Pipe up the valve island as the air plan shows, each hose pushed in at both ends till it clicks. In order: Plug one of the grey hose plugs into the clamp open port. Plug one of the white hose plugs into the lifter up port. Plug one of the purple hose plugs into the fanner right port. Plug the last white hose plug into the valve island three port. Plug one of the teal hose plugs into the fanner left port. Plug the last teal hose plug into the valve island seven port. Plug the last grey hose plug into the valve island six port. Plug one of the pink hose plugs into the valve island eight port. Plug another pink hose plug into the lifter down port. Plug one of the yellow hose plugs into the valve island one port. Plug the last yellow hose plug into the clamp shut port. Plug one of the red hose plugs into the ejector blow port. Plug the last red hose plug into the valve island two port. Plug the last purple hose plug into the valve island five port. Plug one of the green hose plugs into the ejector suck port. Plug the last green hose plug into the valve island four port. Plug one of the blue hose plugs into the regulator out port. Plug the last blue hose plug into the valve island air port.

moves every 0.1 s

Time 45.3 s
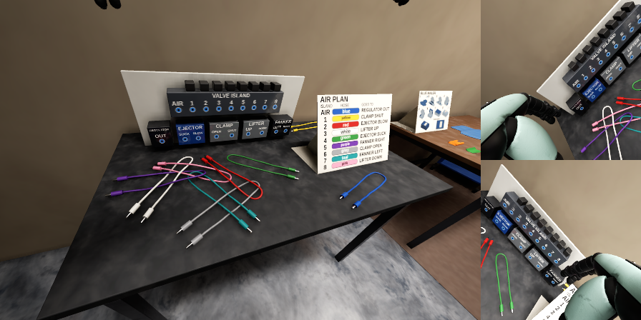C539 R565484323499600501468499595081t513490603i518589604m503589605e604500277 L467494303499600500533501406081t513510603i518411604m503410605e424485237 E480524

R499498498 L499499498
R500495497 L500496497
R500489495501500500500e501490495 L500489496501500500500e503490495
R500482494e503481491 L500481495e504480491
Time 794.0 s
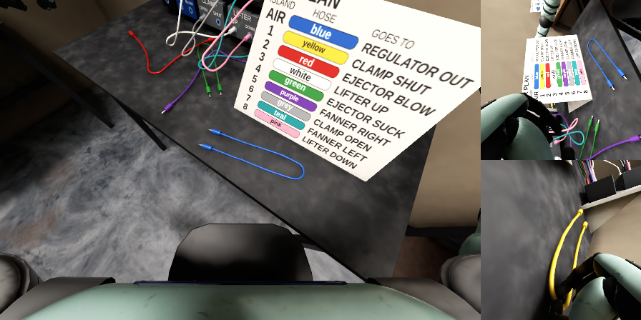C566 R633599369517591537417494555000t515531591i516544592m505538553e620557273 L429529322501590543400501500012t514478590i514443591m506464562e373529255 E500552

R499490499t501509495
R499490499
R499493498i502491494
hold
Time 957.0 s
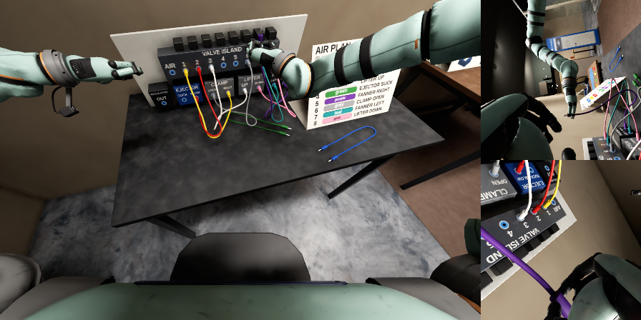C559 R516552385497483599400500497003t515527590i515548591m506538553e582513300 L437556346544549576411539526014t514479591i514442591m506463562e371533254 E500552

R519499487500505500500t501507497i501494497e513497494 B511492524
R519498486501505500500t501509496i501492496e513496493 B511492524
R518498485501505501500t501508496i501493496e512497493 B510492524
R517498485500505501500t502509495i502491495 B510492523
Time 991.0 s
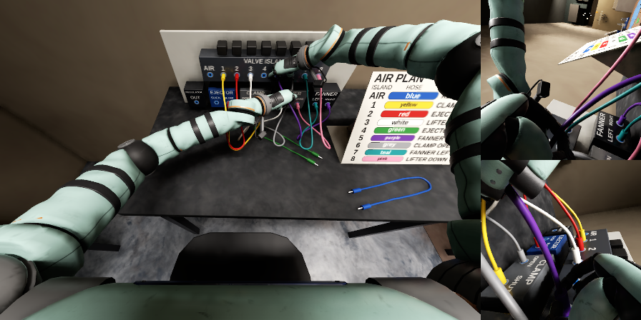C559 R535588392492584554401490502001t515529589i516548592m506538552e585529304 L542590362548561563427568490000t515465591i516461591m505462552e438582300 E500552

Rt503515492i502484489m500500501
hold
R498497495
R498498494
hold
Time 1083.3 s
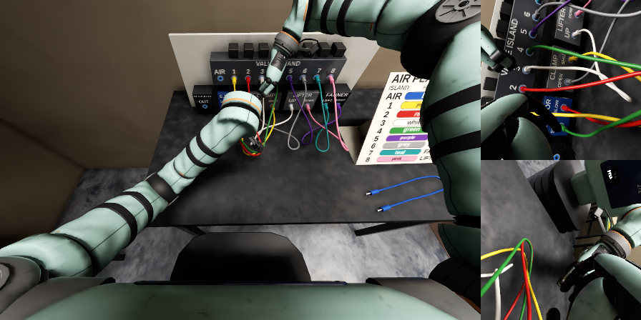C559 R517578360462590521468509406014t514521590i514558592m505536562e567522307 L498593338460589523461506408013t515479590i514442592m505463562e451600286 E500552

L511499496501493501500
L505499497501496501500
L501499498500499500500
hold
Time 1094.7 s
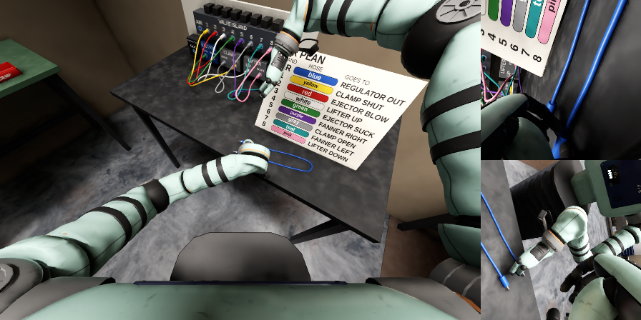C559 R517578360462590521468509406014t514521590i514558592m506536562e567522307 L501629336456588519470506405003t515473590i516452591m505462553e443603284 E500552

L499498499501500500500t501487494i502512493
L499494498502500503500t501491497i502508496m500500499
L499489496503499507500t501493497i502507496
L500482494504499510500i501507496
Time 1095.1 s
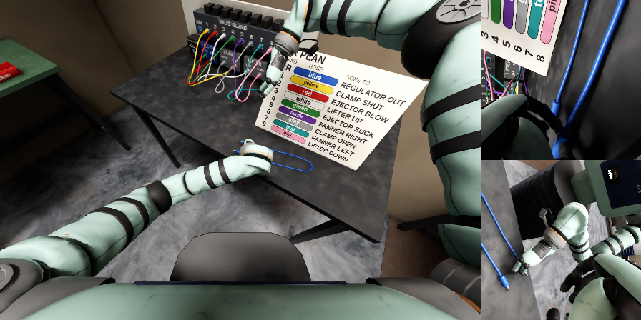C559 R517578360462590521468509406014t514521590i514558592m506536562e567522307 L501626335450584522470507405003t515473590i517452592m506462552e445604283 E500552

L500477492505499513500
L500476490505498514500i501508496
R499500498 L500477489506498513500t501491496i502510495
R497505497 L500478488506499513500t501489495i502511494
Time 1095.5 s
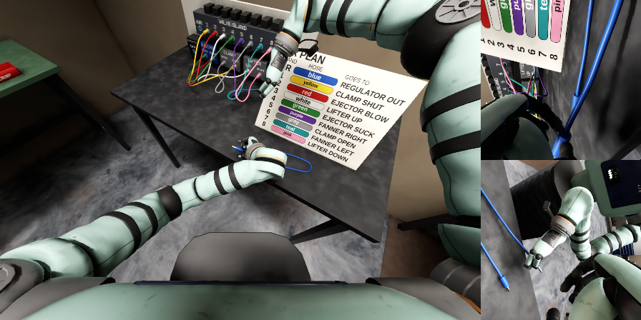C559 R517579360462590521468509406014t514521590i514558592m506536562e567522307 L500616331434570527471509405003t515473590i517452592m506462552e452605280 E500552

R496512495 L500479488505499513500t501487494i501512492
R494519494500500501500 L500481488505498511500t502486493i501514491e512500497
R492524493 L500484488504498509500t502484492i502515490e508499499
R491526493501499501500 L500487490503499508500
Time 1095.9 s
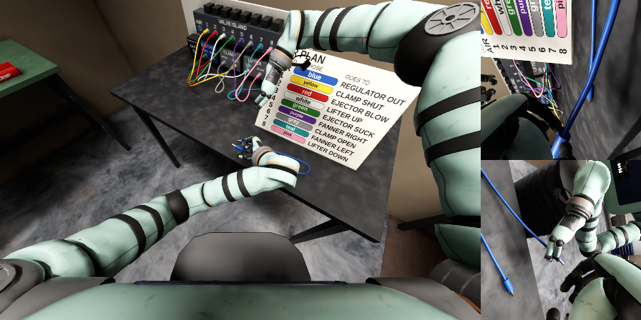C559 R514587358461590521468508406014t514521590i514558592m505536562e567525308 L500609327424558529471510405002t514472590i516452591m506462552e458606278 E500552

R491526493 L499491493502500506500t502486493i502513492
R492526492501500501500 L499495496501500503500t502491496i501509495
R492526493 Lt502494498i501507497
R492526493500500501500
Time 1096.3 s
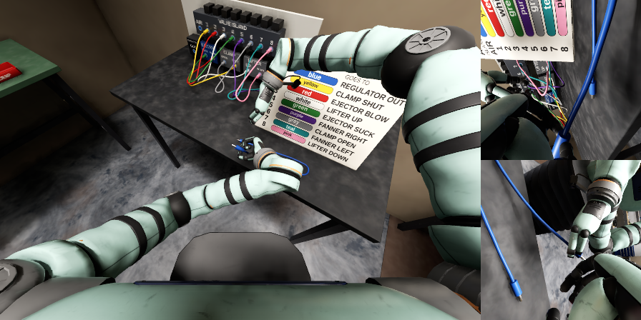C559 R510601355459589521469509405014t514521590i514558592m506536562e568531309 L500606325421553530471510405003t515473590i515452592m506462552e459607276 E500552

R492525493 Lt501493497
R493523493501500501500 Li501507496
R494520494
R495515495
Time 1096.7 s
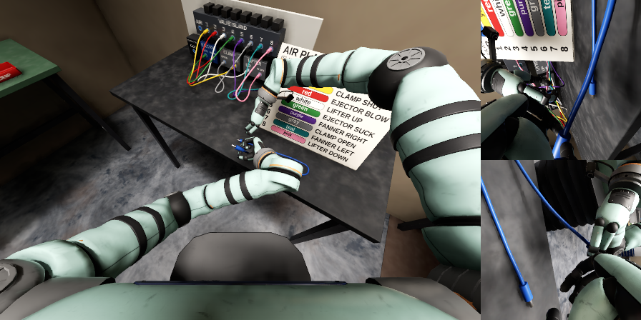C559 R508612353458588522469509405014t514521590i514558592m506536562e567538310 L500606325421553530471510405003t515473590i515452592m506462552e459607276 E500552

R496510496
R498504497500499500500
R499500498
hold
hold
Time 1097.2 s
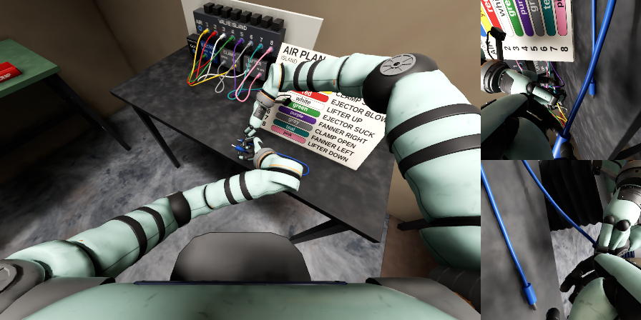C559 R507614352458588521470509405014t514521590i514558592m506536562e566540310 L500607325421553530471510405003t515473590i515452592m506462552e459607276 E500552

R497503497499501500500
R494508495498502501500
R493514494496503501500
R492518494495503501500
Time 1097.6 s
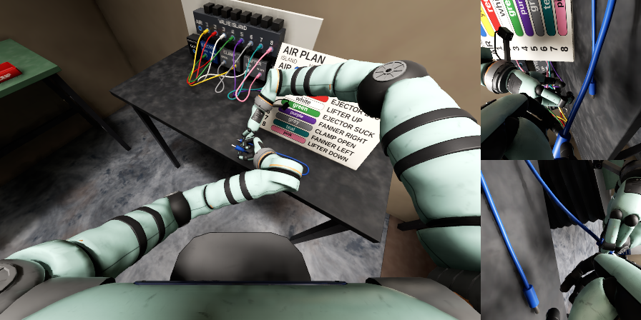C559 R505618351458589519467505406014t514521590i514558592m505536562e565544310 L500607325421553530471510405003t515473590i515452592m506462552e459607276 E500552

R495521495496503500500
R498522497497502500500
R499517498 L500498498
R499510498
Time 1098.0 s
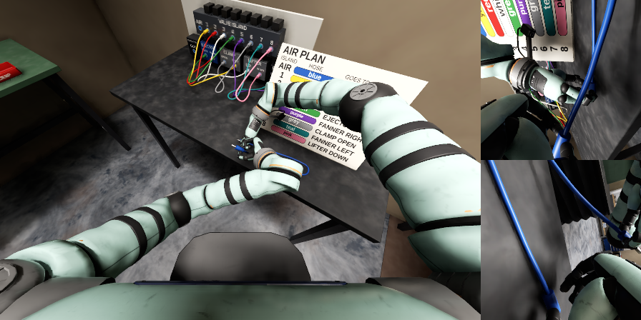C559 R504628350458589516464500407014t514521590i514558592m506536562e561552310 L500606325421553530471510405003t515473590i515452592m506462552e460607276 E500552

R499503498
hold
hold
hold
R500499499
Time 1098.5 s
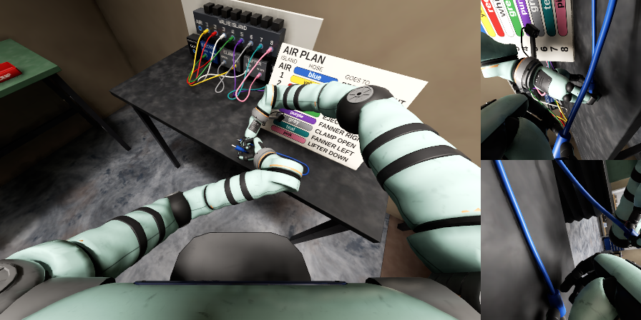C559 R503629350458589516464500407014t514521590i514558592m505536562e561553310 L500606325421553530471510405003t515473590i515452592m506462552e460607276 E500552

R500500499
R500500498
R500500498
hold
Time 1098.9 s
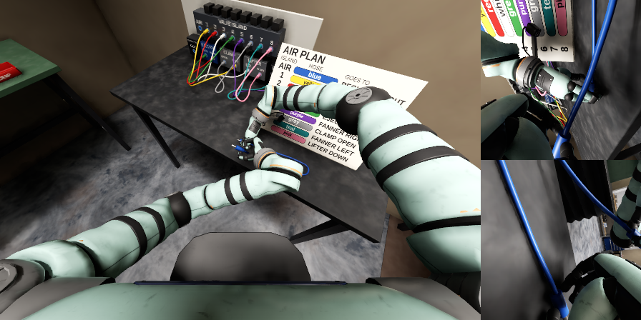C559 R504630350458589516464500407014t514521590i514558592m505536562e561554310 L500606325421553530471510405003t515473590i515452592m506462552e460607276 E500552

R499500498
R499500498
R500500499
R500500499
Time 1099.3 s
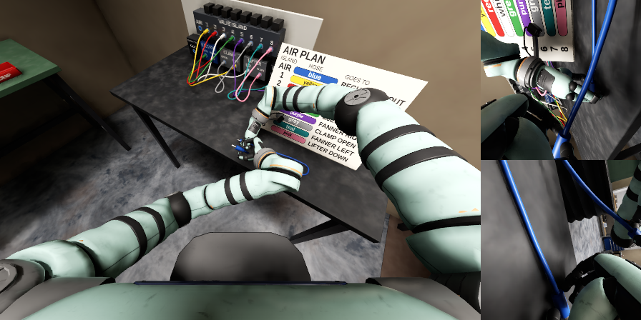C559 R503630350458589516464500407014t514521590i514558591m505536562e560554310 L500606325421553530471510405003t515473590i515452592m506462552e460607276 E500552

R500498498
Ri500499500
hold
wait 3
Rt500502500i500498500
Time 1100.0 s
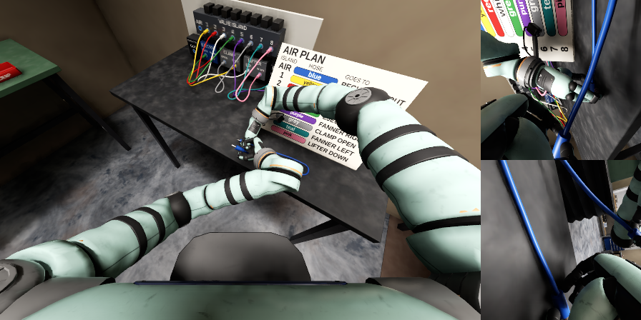C559 R503630350458589516464500407013t514521590i514557591m505536562e561554310 L500606325421553530471510405003t515473590i515452592m506462552e460607276 E500552

Rt501505500i501495500
hold
Ri500495500
Rt500502500i500495500
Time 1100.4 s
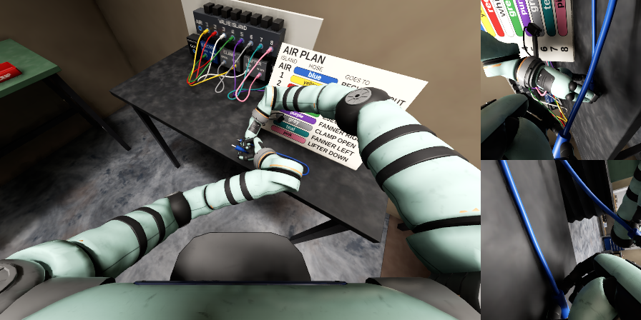C559 R503630350458589516464500407007t515525590i515553591m506536562e561554310 L500606325421553530471510405003t515473590i515452592m506462552e460607276 E500552

Rt500502500
Rt500502500i501495500
Rt500503498i501496498m500500499 Lt500493497i502508495
Rt501509495i502491494m500500498
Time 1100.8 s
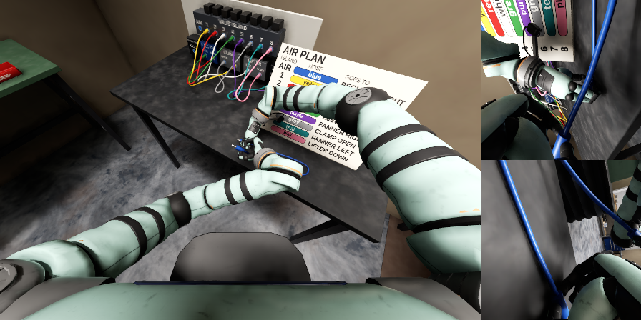C559 R503630350458589516464500407004t515526591i515549592m506536562e561554310 L500606325421553530471510405003t515473590i515452592m506462552e460607276 E500552

R500499499t502515491i503486490m500500497
Rt501513493i502488492m500500497
Rt501510496i502490495m500500497
Rt501506498i501493497m500500497
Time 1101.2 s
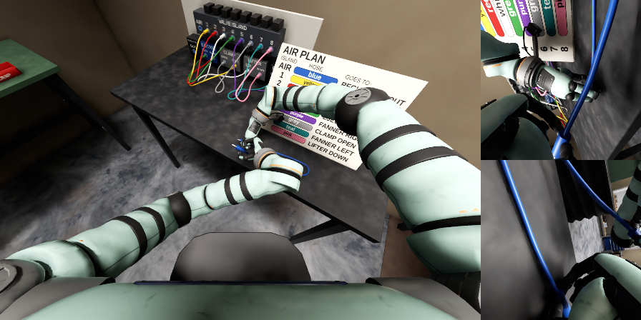C559 R503630350458589516464500407002t515528589i517549591m506536558e561554310 L500606325421553530471510405003t515473590i516452592m506462552e460607276 E500552

Ri500492497
Rt501506498m500500497
Ri500493497
Rt501508496i500491495m500500498
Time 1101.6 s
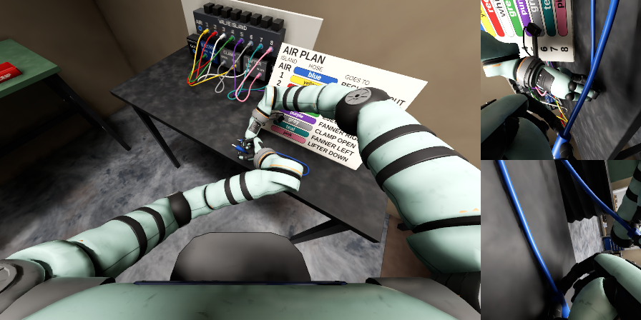C559 R504630350458589516464500407003t515527590i516548592m506536555e561554310 L500606325421553530471510405003t515473590i516452592m506462552e460607276 E500552

Rt501509496i501491495m500501498
Rt501508497i502492496
Rt501507497i502493496
Ri501492496
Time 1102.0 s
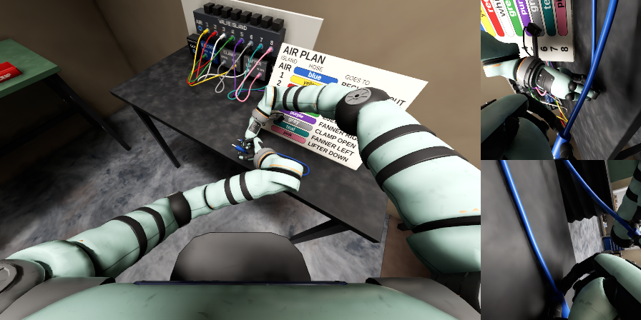C559 R504630350458589516464500407003t515527590i517548591m506537553e561554310 L500606325421553530471510405003t515473590i516452592m506462552e460607276 E500552

Rt501509496i501491495
Rt501510495i501490494 L499497499501501501500
Rt502512494i501489493 L499494500
R499499498501501500500t502513493i500487492 L499489501502502503500
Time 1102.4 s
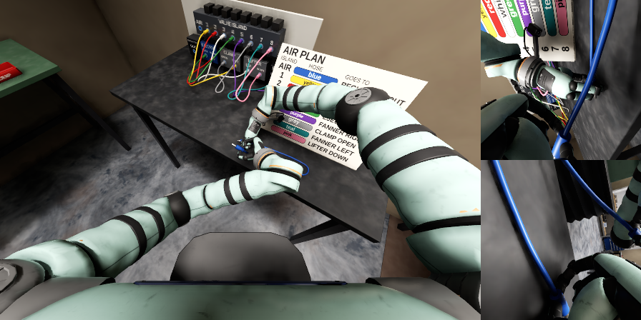C559 R504630350458589516464500407003t515527589i519548591m506537553e561554310 L500605326421552531470511405003t515473590i516452592m506462552e459606277 E500552

R499499498501501501500t502515493i500486491 L498485501503504505500
R499497499501501502500t501511495i502489494 L497480501504506507500
R498495498501502502500t500507498i501494497m500501499 L497476501506507508500
R498494498500502501500 L496474502506507509500e491492512
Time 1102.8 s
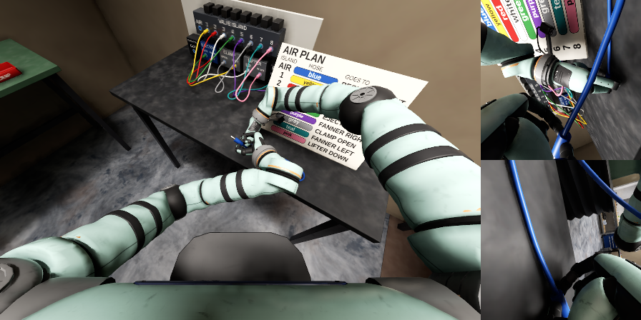C559 R503629350456588518462500407003t515527590i517548591m506538553e563553310 L499597327419542541461513409003t515473590i516452592m506462552e457604281 E500552

R498494499501502501500 L495474502506507509500e490492512
R497494499501502502500t501507497 L495474502506508509500e488490514
R497494499500502502500 L495473502506507509500e487488515
R498493499500503501500 L494473502505507508500e488487514
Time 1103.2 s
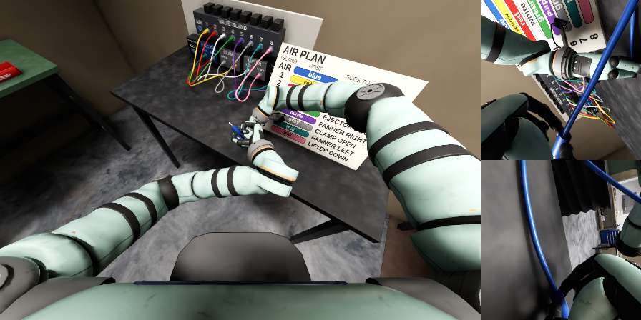C559 R502628350455587520460500409004t515527590i515548591m506538552e565552310 L497587328420528552450514415003t515473590i516452591m506462552e452600286 E500552

R498492500500505501500 L494473502505506507500e488488513
R496491500500506501500 L494473502505506506500t501492497e489488513
R496490501500506501500 L494473502505506506500t501493497i500507496
R496488502500506501500 L493473503505506506500
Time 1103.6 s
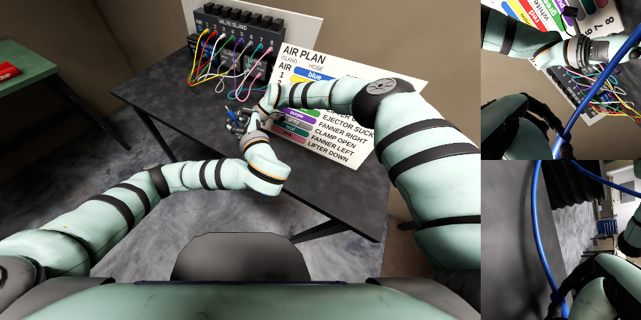C559 R501624351456586524452499413004t515527590i515548591m506538552e567549310 L495573330424514563439515422003t515473590i516452591m506462552e447594292 E500552

R495486502500506501500 L492473503505506506500
R495486502500505500500 L493473502505505506500e487485511
R495486502500505500500 L493473502504505506500e489489507
R495486502500505501500 L494475502504505505500t501492497
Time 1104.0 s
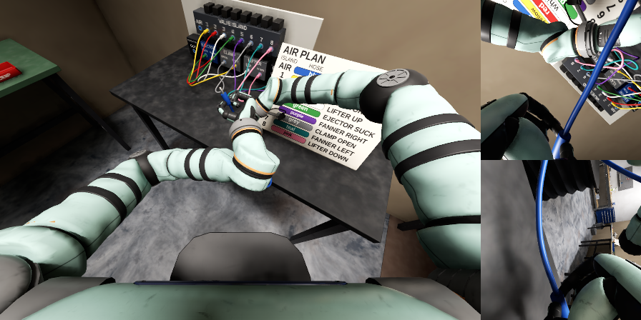C559 R499619353458586528444499417004t515527590i515548591m506538552e569545310 L492561332429503570431513429003t515473590i515452591m506462552e441588297 E500552

R495487502500505501500 L495479501504504504500t502490496i502509495
R497490501 L496484501503503503500t501493497i501507496
R498492500500502500500 L497489501502502503500
L498493500
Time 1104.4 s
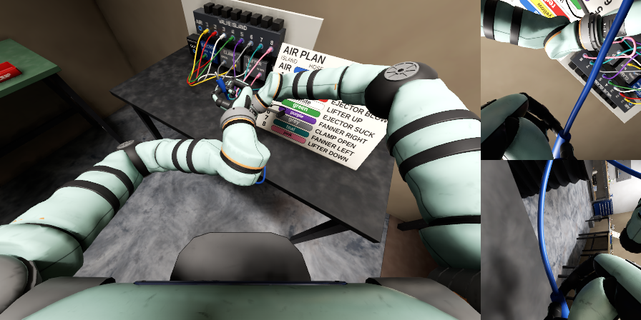C559 R497615354459586530440499420004t516527590i515548591m506538552e569543310 L490554333433496574426513434003t515473590i515452591m506462552e437582300 E500552

hold
R500498499
hold
hold
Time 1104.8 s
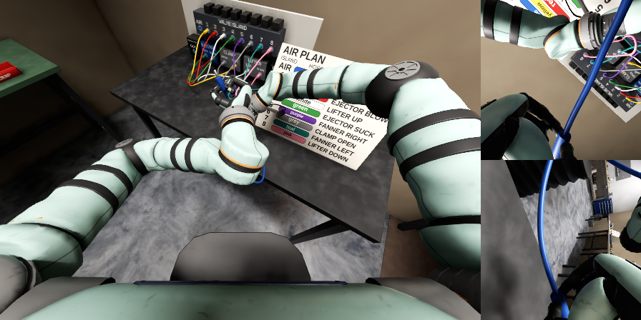C559 R497614354459586530439498420004t516527590i515548591m506538552e569543310 L490554333433496574426512434003t515473590i515452591m506462552e437582300 E500552

L500499498500501500500
hold
hold
hold
R500496499500501500500 L499496501
